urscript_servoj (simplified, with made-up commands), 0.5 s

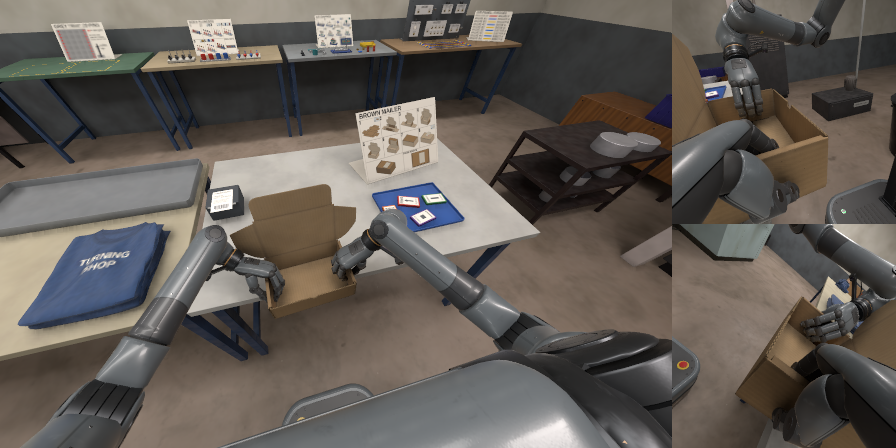R joints 7 36 -22 111 70 -79 -59, 445 -144 833, 0 4 -100, -3 100 4, 4, tips 17 40 120, 25 59 123, 6 61 122, -14 64 120. L joints 23 25 -24 85 86 -97 -49, 433 96 831, -52 -12 -85, -1 99 -13, 3, tips 20 -39 122, 25 -59 124, 6 -58 122, -13 -56 120. Torso joints 708. Base. Head -14 49. Camera 125 -20 1460, 64 -16 -75, -25 -97 0
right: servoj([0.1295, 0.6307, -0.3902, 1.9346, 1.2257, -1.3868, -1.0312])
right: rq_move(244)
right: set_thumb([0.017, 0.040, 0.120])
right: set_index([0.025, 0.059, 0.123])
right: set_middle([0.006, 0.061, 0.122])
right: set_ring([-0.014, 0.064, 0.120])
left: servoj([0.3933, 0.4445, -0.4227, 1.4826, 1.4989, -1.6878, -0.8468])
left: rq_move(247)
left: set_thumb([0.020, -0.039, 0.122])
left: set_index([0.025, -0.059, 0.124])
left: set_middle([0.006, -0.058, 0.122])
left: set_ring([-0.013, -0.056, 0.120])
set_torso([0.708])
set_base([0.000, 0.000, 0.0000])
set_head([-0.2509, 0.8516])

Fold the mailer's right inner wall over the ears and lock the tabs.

right: servoj([0.1205, 0.6278, -0.3683, 1.9287, 1.2624, -1.3825, -1.0556])
right: rq_move(255)
right: set_thumb([0.021, 0.067, 0.108])
right: set_index([0.023, 0.040, 0.116])
right: set_middle([0.006, 0.052, 0.120])
right: set_ring([-0.014, 0.061, 0.119])
left: servoj([0.3972, 0.4426, -0.4238, 1.4698, 1.5020, -1.6923, -0.8447])
left: rq_move(255)
left: set_thumb([0.024, -0.069, 0.106])
left: set_index([0.023, -0.042, 0.116])
left: set_middle([0.006, -0.052, 0.120])
left: set_ring([-0.013, -0.053, 0.119])
set_base([0.000, 0.000, 0.0007])
set_head([-0.2521, 0.8520])
